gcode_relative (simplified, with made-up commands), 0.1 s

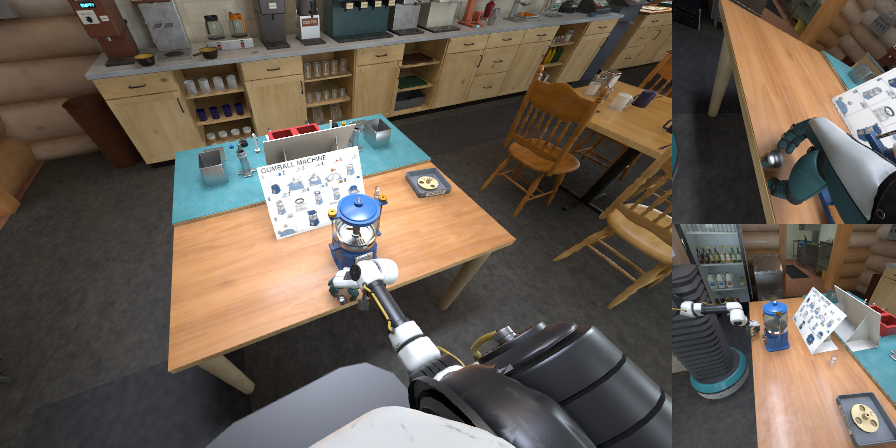R 416 -229 25, 0 0 -100, 74 67 0, 44, tips 15 17 124, 24 76 126, 6 76 125, -10 40 66, -21 39 59. Base. Head -25 48. Camera 61 -37 840, 61 -28 -74, -42 -91 0

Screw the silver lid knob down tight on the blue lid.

G91 G1 X0.4 Y0.3 Z-1.1 A0.0 B0.0 C0.0 S43.9
